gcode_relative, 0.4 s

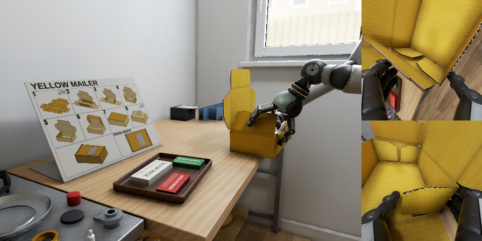R 566 -90 868, 52 81 -26, 85 -46 27, 89, tips 0 -54 145, 23 53 147, 0 53 147, -23 52 147. L 533 130 932, 55 -4 -84, -84 -4 -55, 100, tips 0 61 145, 23 -57 146, 0 -57 147, -23 -57 147. Base. Camera 550 1008 1138, 30 -93 -20, -95 -31 -1

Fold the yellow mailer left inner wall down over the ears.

T1 G91 G1 X0.0 Y0.0 Z0.0 A0.0 B0.0 C0.0 S96.9
T2 G91 G1 X3.6 Y-32.9 Z-10.6 A3.4 B12.9 C-12.7 S86.5
T2 M100 (thumb) 0.0 -1.5 0.5
